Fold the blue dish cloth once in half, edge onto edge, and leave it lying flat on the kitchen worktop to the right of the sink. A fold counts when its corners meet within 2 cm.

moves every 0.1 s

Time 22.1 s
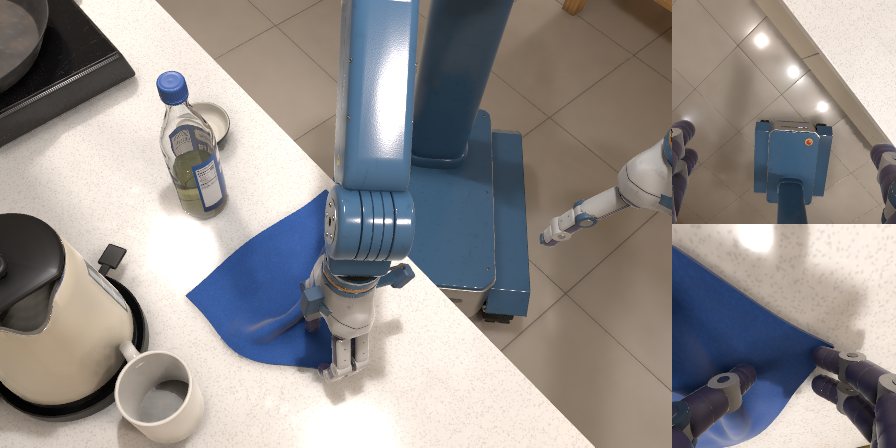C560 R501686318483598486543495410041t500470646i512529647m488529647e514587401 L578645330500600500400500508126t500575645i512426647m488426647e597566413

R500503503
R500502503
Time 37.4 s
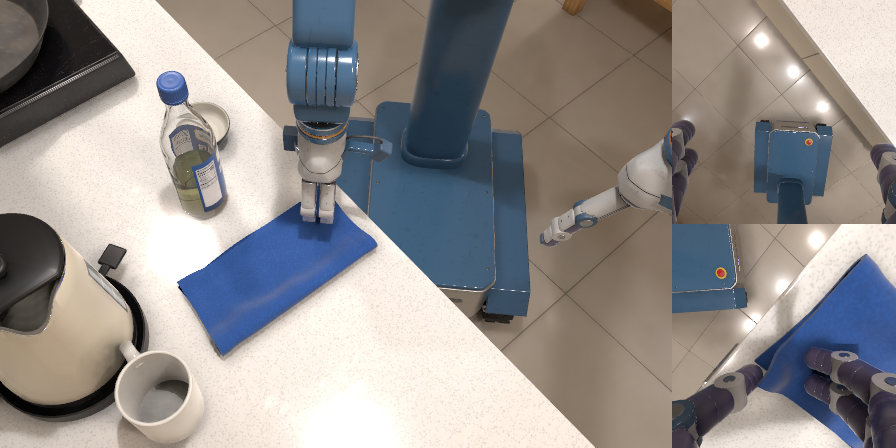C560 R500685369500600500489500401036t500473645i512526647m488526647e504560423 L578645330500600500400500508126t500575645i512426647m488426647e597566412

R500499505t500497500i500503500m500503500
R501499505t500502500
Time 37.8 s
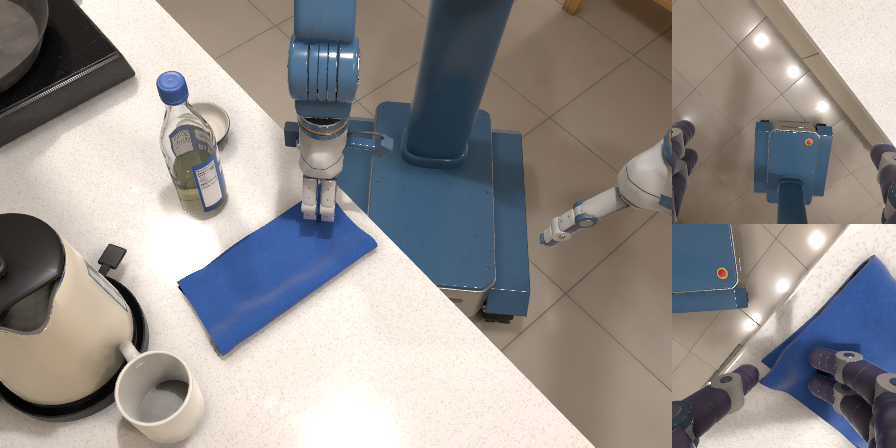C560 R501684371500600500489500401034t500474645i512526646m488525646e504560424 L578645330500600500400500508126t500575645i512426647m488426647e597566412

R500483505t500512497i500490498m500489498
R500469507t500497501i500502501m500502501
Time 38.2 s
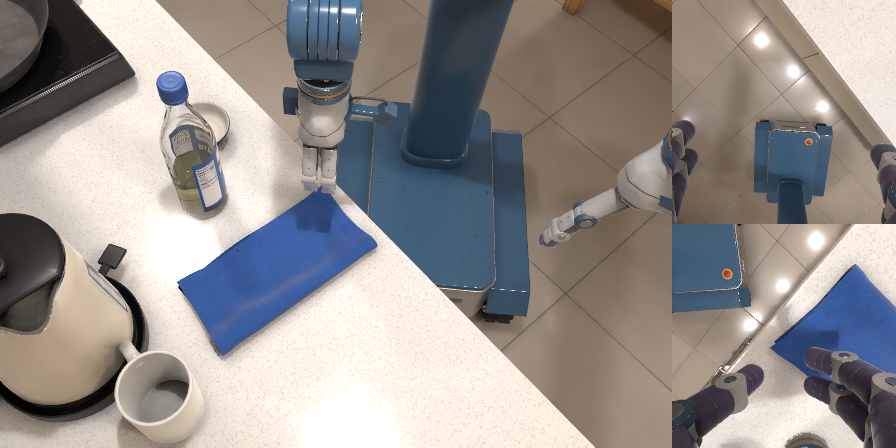C560 R501670374500600500489500401032t500475645i512524647m488524646e505553433 L578645330500600500400500508126t500575645i512426647m488426647e597567412

R501451514i500503500
R501460513
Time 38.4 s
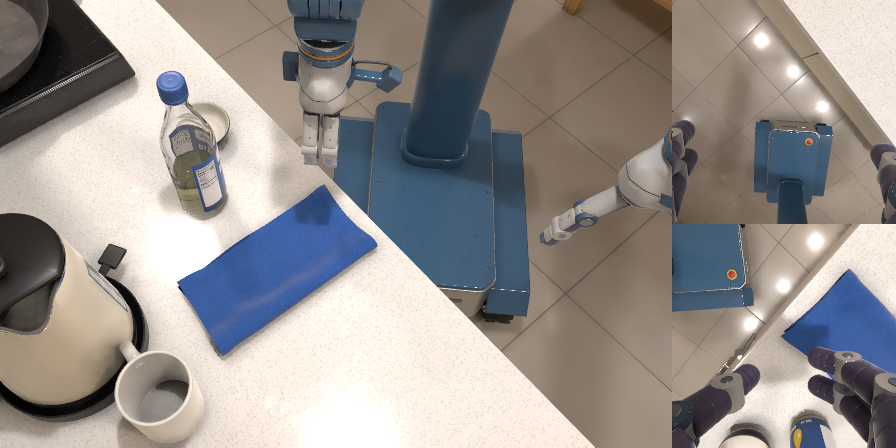C560 R501660376500600499489499401036t500473645i512526647m488526646e505548442 L578645331500600500400500508126t500575645i512426647m488426647e597567412

R501470511
R500482506
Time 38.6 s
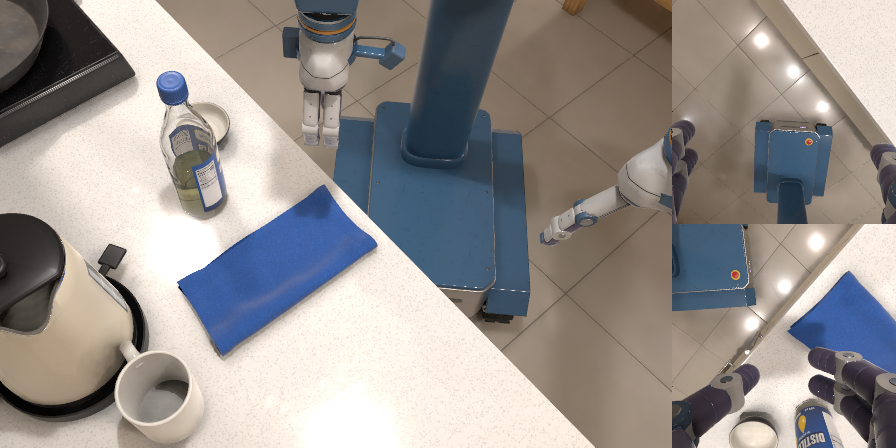C560 R501654378500600499489499401036t500473645i512526646m488526646e506546448 L578645330500600500400500508126t500575645i512426647m488426647e597567412

R500493503
hold
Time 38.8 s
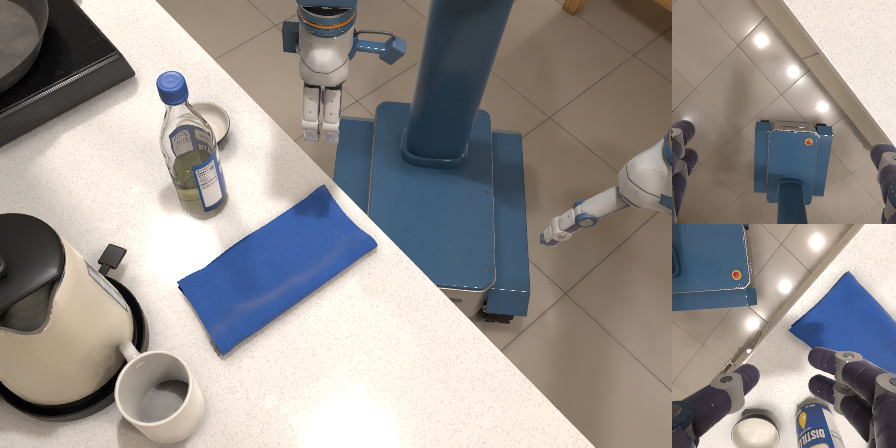C560 R501654378500600500489500401036t500473645i512526646m488526646e506546449 L578645330500600500400500508126t500575645i512426647m488426647e597567412

hold
hold
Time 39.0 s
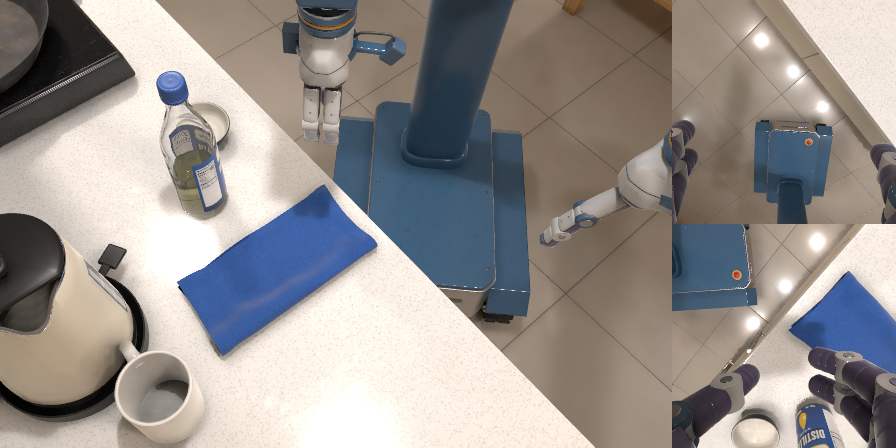C560 R501654378500600500489500401036t500473645i512526646m488526646e506546449 L578645330500600500400500508126t500575645i512426647m488426647e597567412

hold
hold
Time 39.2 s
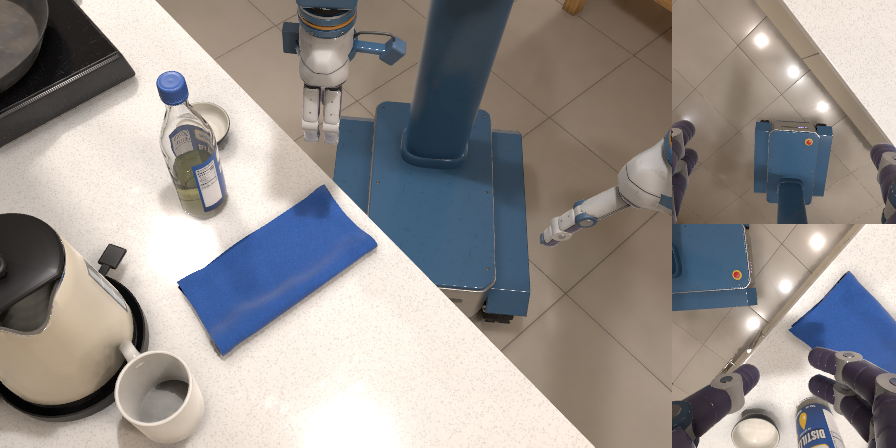C560 R501654378500600500489500401036t500473645i512526646m488526646e506546449 L578645330500600500400500508126t500575645i512426647m488426647e597566412

hold
hold
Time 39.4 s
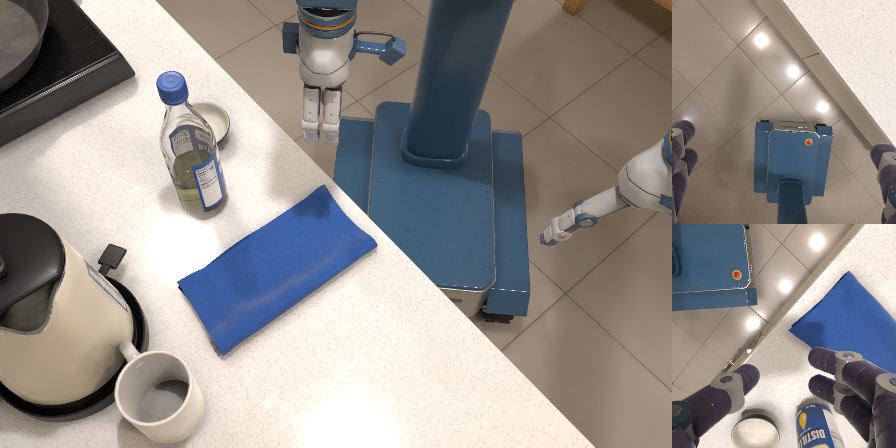C560 R501654378500600500489500401036t500473645i512526646m488526646e506546449 L578645330500600500400500508126t500575645i512426647m488426647e597566412

hold
hold
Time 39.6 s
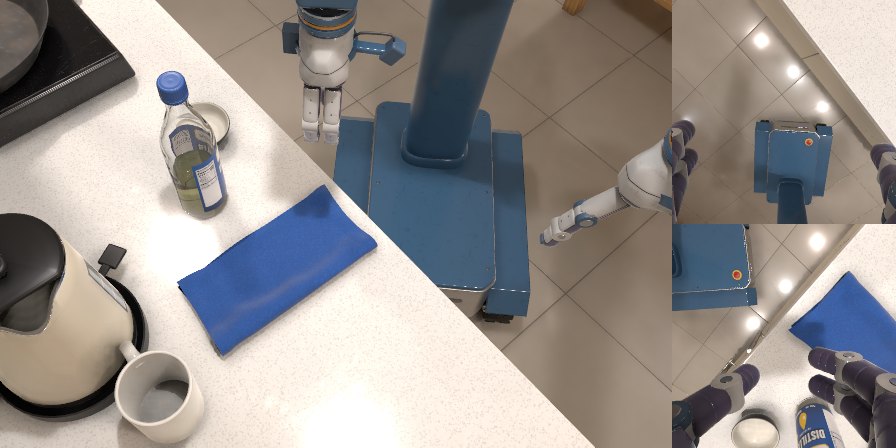C560 R501654378500600500489500401036t500473645i512526646m488526646e506546449 L578645330500600500400500508126t500575645i512426647m488426647e597566412

done
